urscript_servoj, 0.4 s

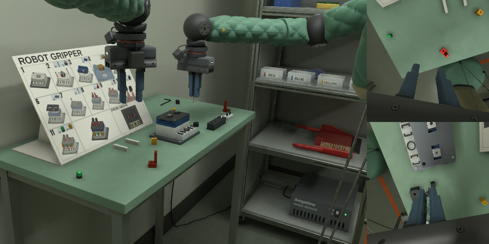R joints 68 16 -84 100 -111 93 -30, 671 141 928, 0 0 -100, 92 39 -1, 7. L joints 36 86 -50 131 78 -81 35, 517 467 992, 0 0 -100, -16 -99 0, 30. Torso joints 777. Base. Camera -243 906 1224, 74 -59 -32, -61 -79 4
servoj([1.1836, 0.2745, -1.4712, 1.7420, -1.9437, 1.6226, -0.5321]) # right
rq_move(238) # right
servoj([0.6321, 1.4991, -0.8780, 2.2786, 1.3577, -1.4200, 0.6087]) # left
rq_move(186) # left
set_torso([0.777])
set_base([0.000, 0.000, 0.0000])

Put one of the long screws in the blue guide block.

servoj([1.1933, 0.0861, -1.4741, 1.5657, -1.9512, 1.6276, -0.5201]) # right
rq_move(255) # right
servoj([0.6350, 1.4991, -0.8759, 2.2831, 1.3591, -1.4245, 0.6125]) # left
set_torso([0.776])
set_base([0.000, 0.000, 0.0003])
